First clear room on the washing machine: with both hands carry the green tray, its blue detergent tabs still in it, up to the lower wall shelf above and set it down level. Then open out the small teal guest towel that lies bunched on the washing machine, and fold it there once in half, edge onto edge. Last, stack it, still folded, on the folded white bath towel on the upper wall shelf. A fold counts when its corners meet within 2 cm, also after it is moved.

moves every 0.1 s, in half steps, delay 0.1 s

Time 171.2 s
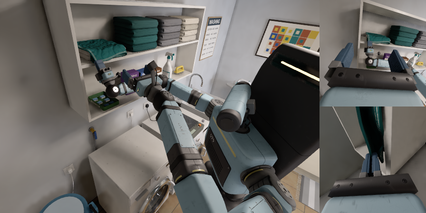C533 R420579476453421539438561550003e514627527 L480562405438473573576500565090e536595278

R493498490
R493498490e497490490
R494498491
hold
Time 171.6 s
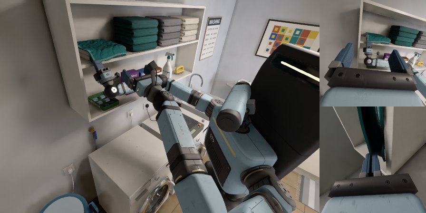C533 R418579474453421538438561550003e513626525 L479562405437473573576500565090e536595278

hold
R499500502
hold
hold
hold
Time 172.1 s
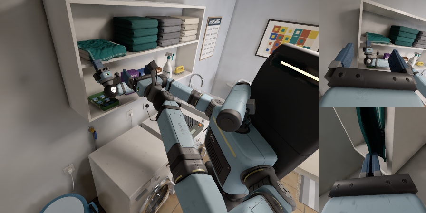C533 R418578474453421539438561550003e512626524 L480562405438473573576500565090e536595278

R501500498500500500510
R501500498500500500513
R502498497
R504498495500500500510
R505500496
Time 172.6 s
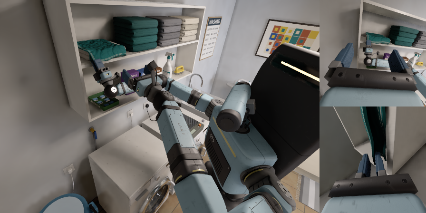C533 R418578474453421539438561550019e512626524 L480562405438473573576500565090e536595278

R504502498500500500504
R504508498
R505516496500500500509
R509520494498500499500
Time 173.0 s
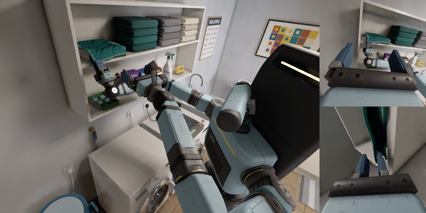C533 R419579473453421539438561550031e512626525 L480562405438473573576500565090e536595278

R511522491498500496532
R515522489496500495500
R521522488496500495500
R520518490496500495500
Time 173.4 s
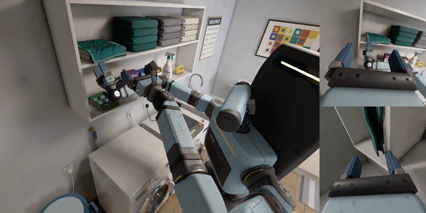C533 R422584471450423540440564548064e513628526 L479562405438473573576500565090e536595278

R513512492496500495500
R506506495
hold
hold
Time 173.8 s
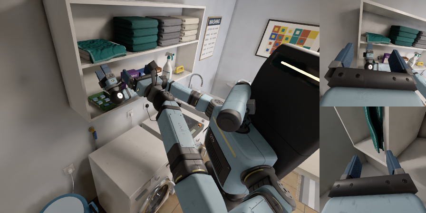C533 R425587469448425542442567547064e513629527 L480562405438473573576500565090e536595278

R500498500
hold
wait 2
R500498500
hold
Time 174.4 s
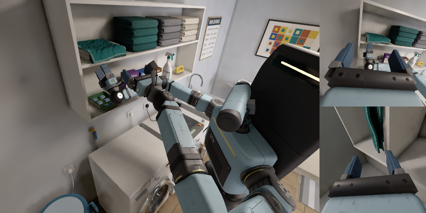C533 R425586469448425542442567547064e513629527 L480562405438473573576500565090e536595278

hold
hold
R507492498495500496504
R512480494491500491507
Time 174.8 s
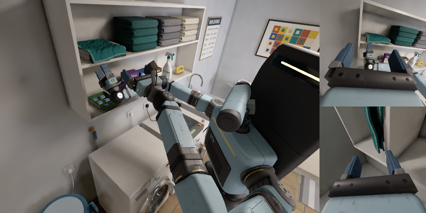C533 R425586469448426542442567547064e513629527 L480562405438473573576500565090e536595278

R519462487487498483500e502476497
R525450483487500478500e504468495
R525450483492502474500e505468496
R517458490498504472500
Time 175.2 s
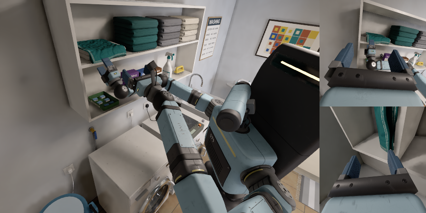C533 R430577466438438548452578540071e513625526 L480562405438473573576500565090e536595278

R507470500508506472500
R498480506516508472503
R495484506520508473500
R498486503523506472504
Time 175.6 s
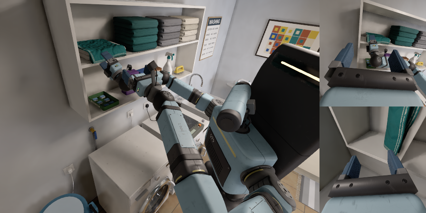C533 R431571466428449547472583548071e515619526 L479562405438473573576500565090e536595278

R499484502523506472500
R498484503520508473500e515470506
R498484506520508473500
R498484506521508471503
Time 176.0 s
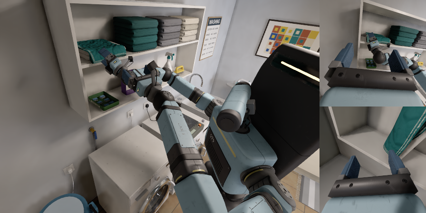C533 R430568467421457544493577563075e518614528 L480562405438473573576500565090e536595278

R495486506521506471500
R496486505522506474500
R498486506522508474500
R499484504521508471500
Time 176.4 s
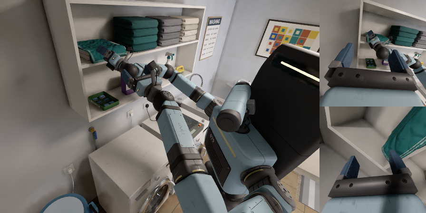C533 R430564468415468542512565575078e521608529 L479562406438473573576500565090e536595278

R499484504521508471500
R499486504521506471503e514468495
R498486506520506473500
R500484507520508473505
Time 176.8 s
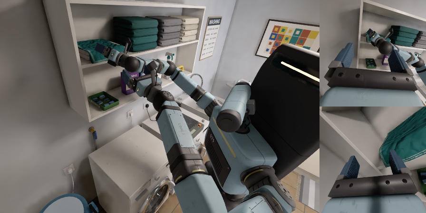C533 R429561469412480543529547583081e524602528 L479562405437473573576500565090e536595278

R498486506521508471500
R499486504523508472500
R499486504523508472500
R500484507520508473500
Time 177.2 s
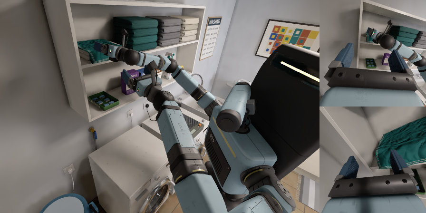C533 R429558471412492546543525587083e525596526 L480562405438473573576500565090e536595278

R495486511517506473500
R487488518516504475500
R470494535509504477500
R452496549503502480500
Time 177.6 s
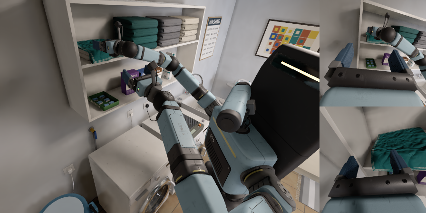C533 R427555474413504549550504587083e526592523 L480562405438472573576500565090e536595278

R436500560496498482500e493500490
R429504567493498485500
R430504565494498488500
R433504560494498491500
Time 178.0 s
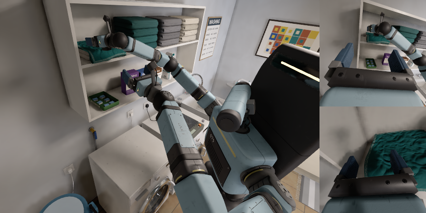C533 R413555488414517549550500587083e524592520 L480562405437473573576500565090e536595278

R443502555495496494500
R449502549495498494500
R463502537498498496500
R477502521498498499500
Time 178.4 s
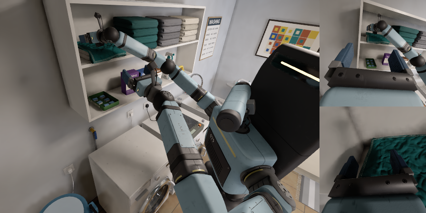C533 R401556499415524547548500588083e520594514 L479562405437473573576500565090e536595278

R490500510
hold
hold
hold
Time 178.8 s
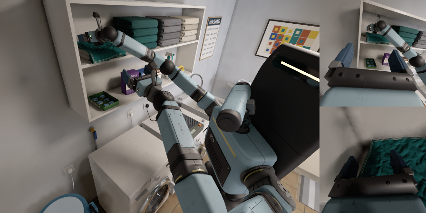C533 R399556501414524546547501588083e519594513 L480562405438473573576500565090e536595278

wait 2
R497502500
hold
R498500499
hold
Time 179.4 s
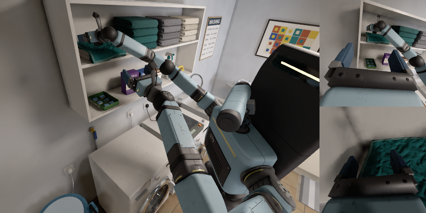C533 R398556502414524546547501588083e519594513 L480562405438473573576500565090e536595278

hold
hold
R499502509500500497500
R495502521498498493500
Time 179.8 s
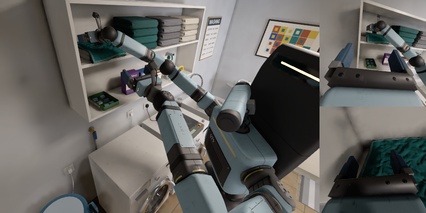C533 R398556501414524546547501588083e519594512 L480562405438473573576500565090e536595278

R487504538494496488500
R483508550493496485500
R484510555492496484500
R485506554492496484500
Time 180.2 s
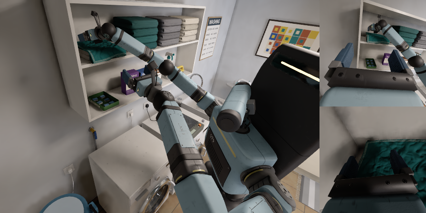C533 R395557511416534542545500589083e518594510 L480562405437473573576500565090e536595278

R488504541495496489500
R493502522498498493500
R497500510
hold
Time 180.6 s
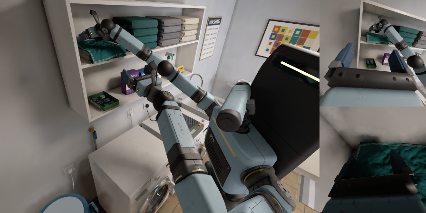C533 R393558518418542539543500590083e515593503 L479562405437473573576500565090e536595278

R500500503
hold
hold
hold
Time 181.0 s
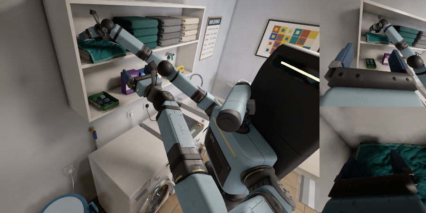C533 R393558519418542539543500590083e515593502 L480562405438473573576500565090e536595278

R509498491
R520496480500500503503
R535494466502502507500e526502566
R550494455504504508500
